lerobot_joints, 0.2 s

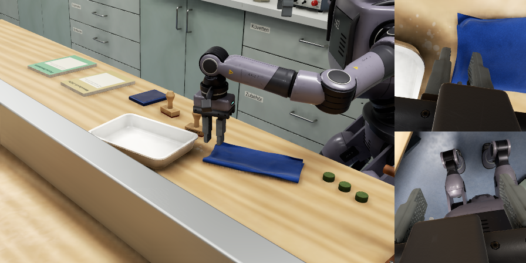R joints 135 -4 -93 71 -45 98 -103, 335 65 322, 0 0 -100, 0 -100 0, 94. L joints 73 47 -64 69 78 -100 -94, 526 374 43, -5 -5 -100, -92 39 2, 25. Torso joints 269. Camera 561 1562 610, 1 -91 -42, -100 -3 4
{"right_j1.pos": 135.1, "right_j2.pos": -4.5, "right_j3.pos": -93.5, "right_j4.pos": 71.1, "right_j5.pos": -45.1, "right_j6.pos": 97.8, "right_j7.pos": -102.6, "right_grip.pos": 100, "left_j1.pos": 73.0, "left_j2.pos": 46.9, "left_j3.pos": -63.8, "left_j4.pos": 69.2, "left_j5.pos": 78.0, "left_j6.pos": -100.0, "left_j7.pos": -93.7, "left_grip.pos": 26, "t1.pos": 269.4}

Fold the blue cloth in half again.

{"right_j1.pos": 135.1, "right_j2.pos": -4.5, "right_j3.pos": -93.5, "right_j4.pos": 71.1, "right_j5.pos": -45.1, "right_j6.pos": 97.8, "right_j7.pos": -102.6, "right_grip.pos": 100, "left_j1.pos": 70.0, "left_j2.pos": 47.4, "left_j3.pos": -64.2, "left_j4.pos": 71.2, "left_j5.pos": 77.5, "left_j6.pos": -98.2, "left_j7.pos": -92.7, "left_grip.pos": 26, "t1.pos": 269.4}
